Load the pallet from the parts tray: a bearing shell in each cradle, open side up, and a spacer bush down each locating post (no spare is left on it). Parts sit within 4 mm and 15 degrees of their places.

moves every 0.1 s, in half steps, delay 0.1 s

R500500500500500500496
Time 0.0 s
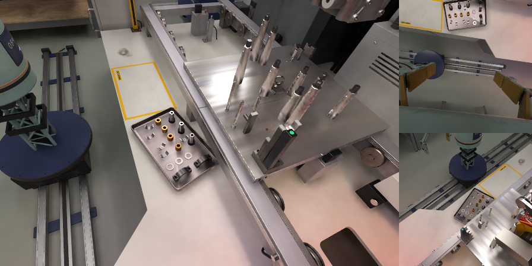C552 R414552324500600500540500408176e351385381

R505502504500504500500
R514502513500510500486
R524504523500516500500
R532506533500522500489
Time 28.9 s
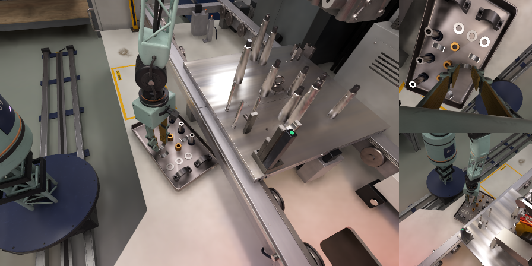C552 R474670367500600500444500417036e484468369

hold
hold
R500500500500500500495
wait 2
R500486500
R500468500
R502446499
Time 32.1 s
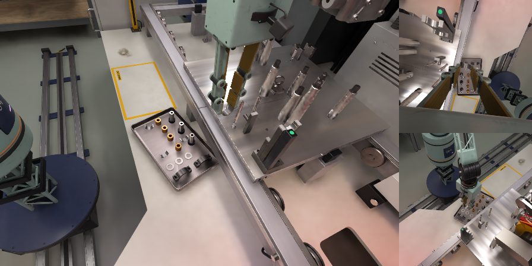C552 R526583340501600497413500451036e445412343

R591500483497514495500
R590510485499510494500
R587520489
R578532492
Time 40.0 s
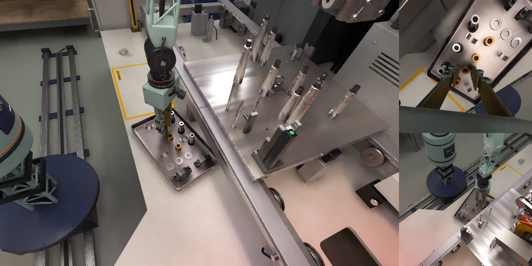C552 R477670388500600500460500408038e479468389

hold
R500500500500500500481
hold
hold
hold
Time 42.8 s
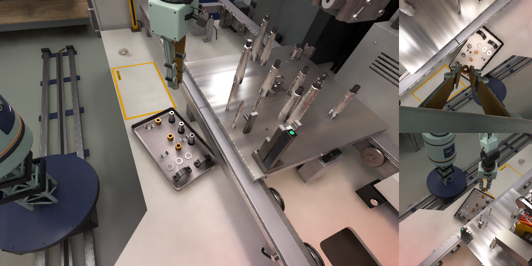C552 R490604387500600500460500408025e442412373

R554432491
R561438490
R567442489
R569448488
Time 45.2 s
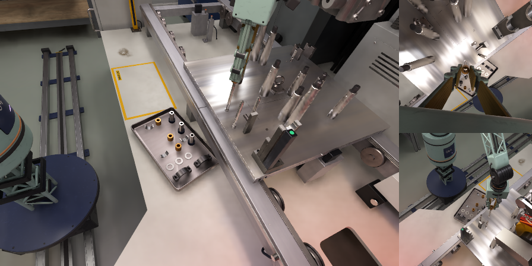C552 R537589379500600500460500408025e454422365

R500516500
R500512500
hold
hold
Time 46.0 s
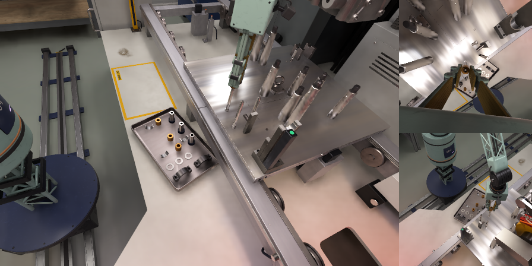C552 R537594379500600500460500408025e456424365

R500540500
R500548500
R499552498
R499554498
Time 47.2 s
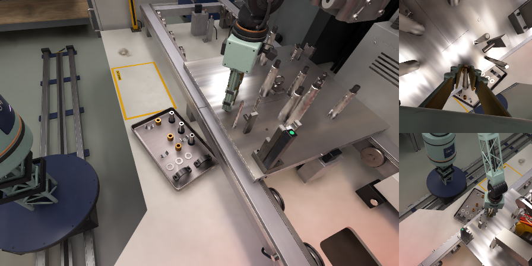C552 R537620379500600500460500408025e468440367

hold
R500502500
R500504500
R500506500
R500508500
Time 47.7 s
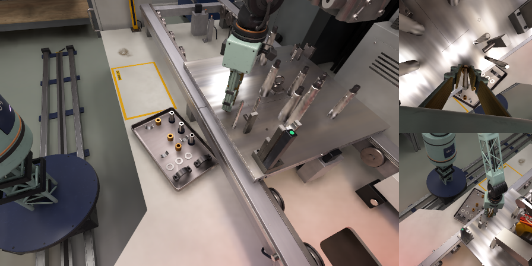C552 R537620379500600500460500408025e468440367

R500508500
R500510500
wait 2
R500508500500500500514
R500506500500500500511
hold
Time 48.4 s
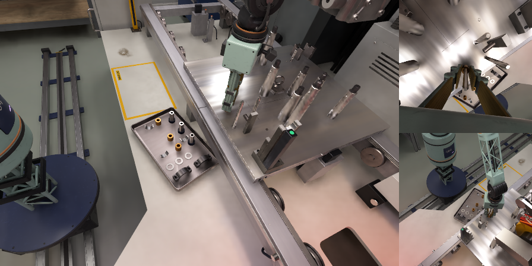C552 R537620379500600500460500408025e468440367

hold
hold
hold
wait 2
R488494507
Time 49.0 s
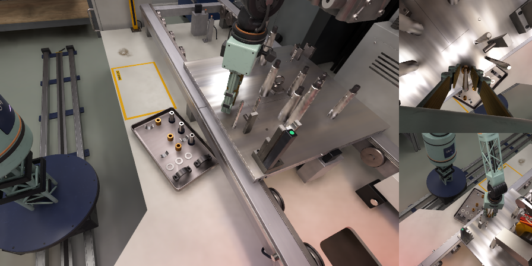C552 R537621379500600500460500408036e469441367

R473486513
R455476518
R442474522500498500500
R428472523501488502500
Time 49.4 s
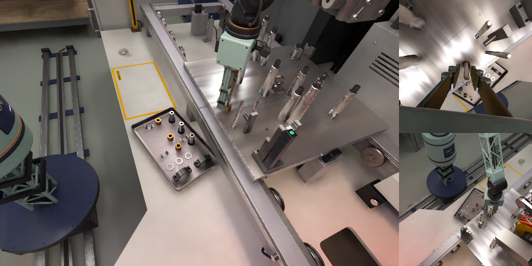C552 R531618381501600500460500408036e465436369

R419474519499478503500
R412482509499470503500
R410494501499466503500
R411512491500466504500
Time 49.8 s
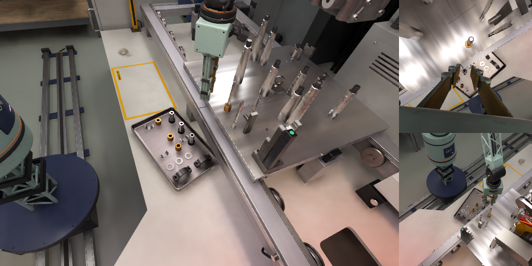C552 R514613385502600500474500403036e456426372

R415526487500466504500
R427544483500466504500
R435558481500466504500
R449572482499474503500
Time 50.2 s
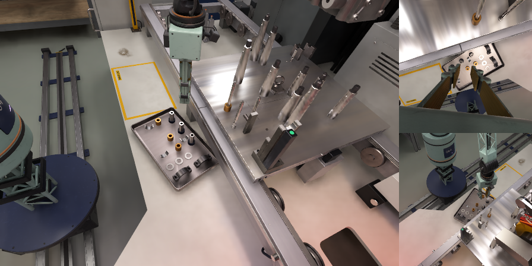C552 R496618382501600500500500400036e454424372

R461580487499484503500
R471584488499492503500
R478588489
R485588494
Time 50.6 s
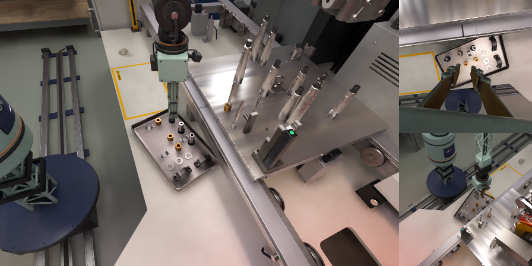C552 R487636379500600500514500401036e464435374

R492586498
R495580498
R496572497
R500556500
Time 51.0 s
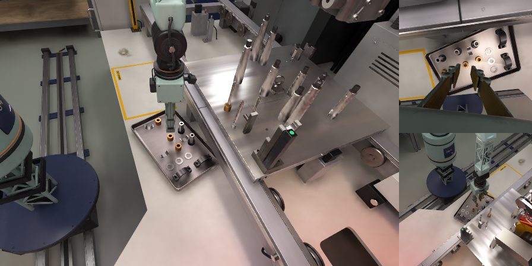C552 R484655378499600500514500401036e475453376

R501538502
R500520500
R500506500
hold
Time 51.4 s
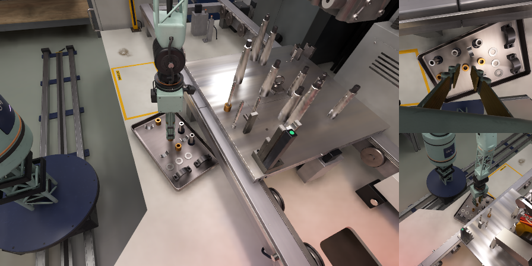C552 R485664378499600500514500401036e479461377

hold
R500506500
R500514500
R501522502
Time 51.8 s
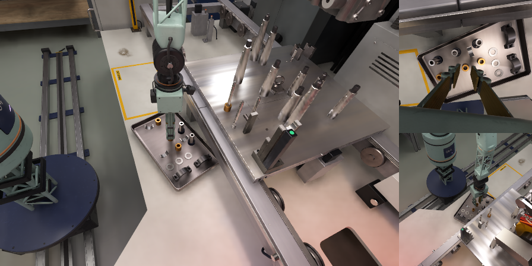C552 R484664378500600500514500401036e479462377

R501526502
R501524502
R500516500
R500508500
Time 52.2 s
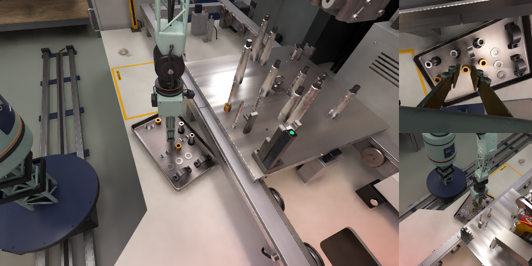C552 R485669378499600500514500401036e482467378

hold
hold
hold
R500500500500498500483
hold
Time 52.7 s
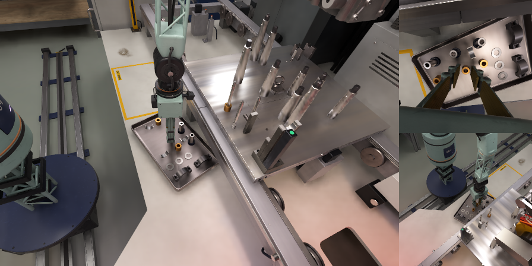C552 R485670378500600500514500401036e482468378

hold
hold
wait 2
R500500500500500500493
hold
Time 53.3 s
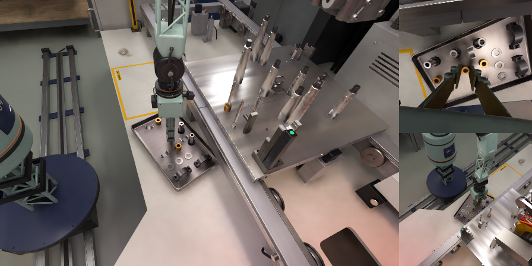C552 R485670378500600500515500401025e482468378

hold
R500486500500500500504
R500468500
R500448500
R502434499
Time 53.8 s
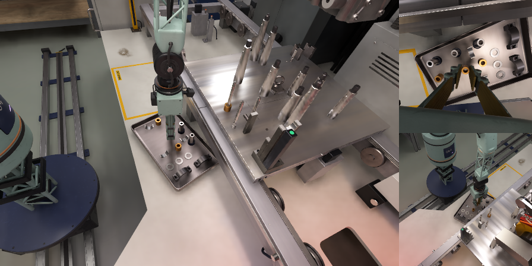C552 R485666378500600500515500401025e481465377

R502422499
R505416497
R507414496
R509412495
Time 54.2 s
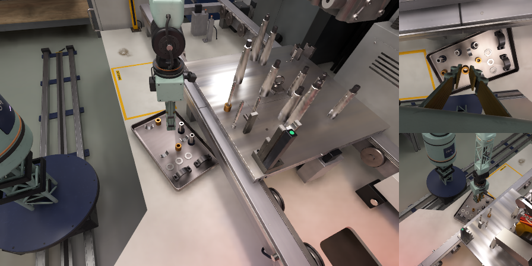C552 R485648378501600500515500401025e473449375

R512414496
R514416497
R518416495
R521416493
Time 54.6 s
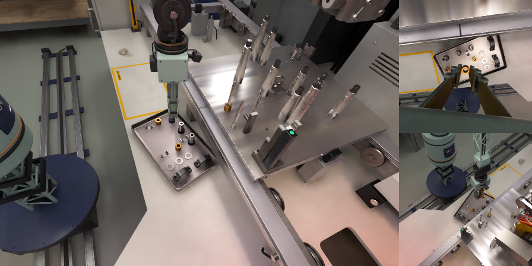C552 R488629377500600500515500401025e461432371

R525418491
R529420491
R534420491
R535422490
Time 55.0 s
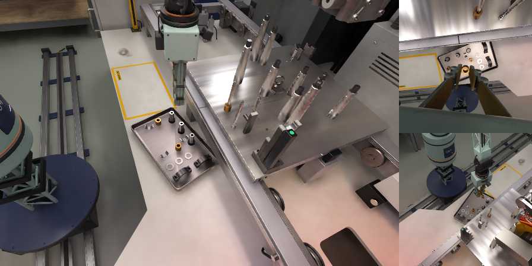C552 R494611375500600500515500401025e451419367

R539426488
R544430485
R552432483
R558436482
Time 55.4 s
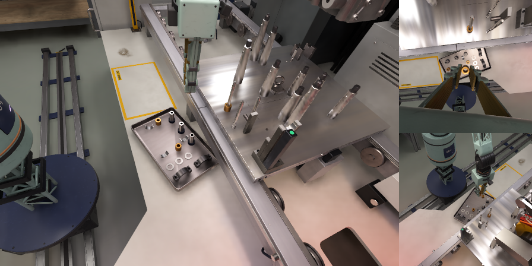C552 R502595372500600500515500401025e442411363

R564444479
R570450478
R575460475
R579472473
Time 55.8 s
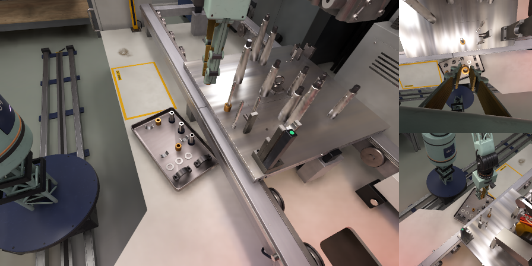C552 R516583368499600500515500401025e440408358

R583488473
R582500471
R573518474
R559532479
